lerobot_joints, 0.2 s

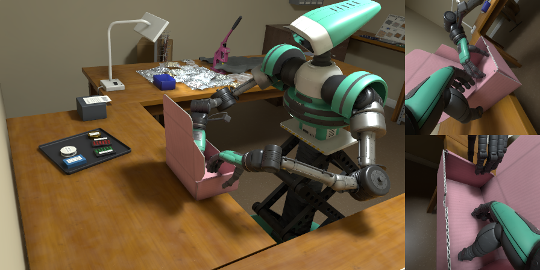R joints 54 27 -46 95 57 -70 -11, 545 -28 836, 2 0 -100, 55 84 1, 86, tips 14 -4 125, 21 95 126, 4 98 125, -13 99 122, -28 98 106. L joints 42 43 -26 97 93 -66 -70, 552 137 894, 36 -28 -89, -1 95 -31, 50, tips 15 -15 124, 21 -81 125, 4 -79 125, -13 -78 122, -27 -81 109. Torso joints 212. Base. Camera 1093 914 1525, -45 -77 -46, -88 47 8
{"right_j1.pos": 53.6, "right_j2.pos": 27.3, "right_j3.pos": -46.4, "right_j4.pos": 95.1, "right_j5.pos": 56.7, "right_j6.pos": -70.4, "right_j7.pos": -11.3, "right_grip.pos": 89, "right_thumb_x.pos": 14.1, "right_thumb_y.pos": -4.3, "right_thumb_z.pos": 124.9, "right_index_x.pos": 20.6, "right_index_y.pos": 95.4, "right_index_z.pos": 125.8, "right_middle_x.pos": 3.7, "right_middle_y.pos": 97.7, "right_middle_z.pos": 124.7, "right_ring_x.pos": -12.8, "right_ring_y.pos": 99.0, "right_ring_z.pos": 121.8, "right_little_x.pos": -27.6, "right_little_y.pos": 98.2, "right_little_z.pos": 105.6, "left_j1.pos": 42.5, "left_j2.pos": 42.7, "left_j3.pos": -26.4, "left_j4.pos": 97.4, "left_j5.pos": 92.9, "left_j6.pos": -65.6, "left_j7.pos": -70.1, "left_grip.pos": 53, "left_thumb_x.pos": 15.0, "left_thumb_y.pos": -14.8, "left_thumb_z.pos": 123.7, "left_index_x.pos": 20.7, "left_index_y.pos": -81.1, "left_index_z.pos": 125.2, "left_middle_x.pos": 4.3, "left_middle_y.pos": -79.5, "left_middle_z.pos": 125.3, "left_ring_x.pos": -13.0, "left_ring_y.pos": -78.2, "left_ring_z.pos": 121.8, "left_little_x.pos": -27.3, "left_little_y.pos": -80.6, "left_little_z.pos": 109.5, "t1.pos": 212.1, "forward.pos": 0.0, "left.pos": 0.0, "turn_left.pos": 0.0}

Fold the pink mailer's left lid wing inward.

{"right_j1.pos": 52.7, "right_j2.pos": 27.3, "right_j3.pos": -46.7, "right_j4.pos": 94.1, "right_j5.pos": 56.8, "right_j6.pos": -69.5, "right_j7.pos": -12.2, "right_grip.pos": 74, "right_thumb_x.pos": 15.2, "right_thumb_y.pos": 0.8, "right_thumb_z.pos": 125.9, "right_index_x.pos": 20.6, "right_index_y.pos": 95.4, "right_index_z.pos": 125.9, "right_middle_x.pos": 4.0, "right_middle_y.pos": 97.2, "right_middle_z.pos": 125.8, "right_ring_x.pos": -12.8, "right_ring_y.pos": 98.4, "right_ring_z.pos": 121.6, "right_little_x.pos": -28.2, "right_little_y.pos": 98.6, "right_little_z.pos": 105.4, "left_j1.pos": 43.6, "left_j2.pos": 40.9, "left_j3.pos": -23.4, "left_j4.pos": 91.6, "left_j5.pos": 102.1, "left_j6.pos": -70.8, "left_j7.pos": -69.4, "left_grip.pos": 49, "left_thumb_x.pos": 15.1, "left_thumb_y.pos": -16.1, "left_thumb_z.pos": 124.2, "left_index_x.pos": 20.7, "left_index_y.pos": -78.9, "left_index_z.pos": 125.2, "left_middle_x.pos": 4.3, "left_middle_y.pos": -78.0, "left_middle_z.pos": 125.3, "left_ring_x.pos": -13.0, "left_ring_y.pos": -78.5, "left_ring_z.pos": 121.8, "left_little_x.pos": -27.3, "left_little_y.pos": -80.3, "left_little_z.pos": 109.5, "t1.pos": 211.4, "forward.pos": 0.1, "left.pos": 0.1, "turn_left.pos": 0.0}
